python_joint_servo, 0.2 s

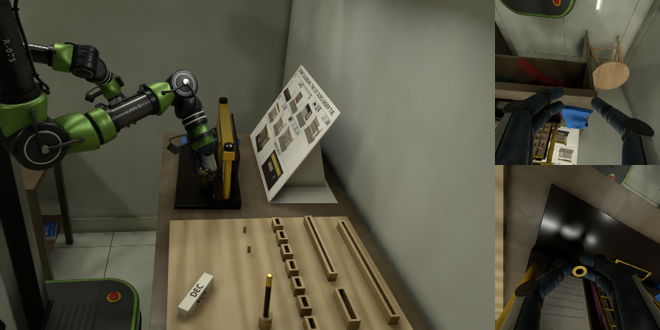R joints -35 -1 105 -38 -95 -85, 453 -38 866, 16 15 -98, -47 88 6, 8, tips 0 -13 145, 12 11 145, -12 12 146. L joints 7 -56 135 -45 -56 -69, 228 295 882, 48 -1 -88, 1 100 -1, 39, tips 0 29 145, 12 -28 146, -12 -28 147. Torso joints 678. Base. Camera 386 -996 1423, 16 86 -48, 99 -14 7
right.servo_j([-0.608, -0.025, 1.834, -0.662, -1.665, -1.486])
right.gripper.move(0.008)
right.move_thumb(0.000, -0.013, 0.145)
right.move_index(0.012, 0.011, 0.145)
right.move_middle(-0.012, 0.012, 0.146)
left.servo_j([0.119, -0.973, 2.365, -0.786, -0.982, -1.197])
left.gripper.move(0.039)
left.move_thumb(0.000, 0.029, 0.145)
left.move_index(0.012, -0.028, 0.146)
left.move_middle(-0.012, -0.028, 0.147)
torso.move(0.678)
base.move(0.000, 0.000, 0.000)

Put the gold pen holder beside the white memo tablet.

right.servo_j([-0.608, -0.026, 1.816, -0.660, -1.649, -1.473])
right.gripper.move(0.000)
right.move_thumb(0.000, -0.002, 0.140)
right.move_index(0.012, 0.004, 0.142)
right.move_middle(-0.012, 0.000, 0.141)
left.move_thumb(0.000, 0.028, 0.145)
left.move_middle(-0.012, -0.027, 0.146)
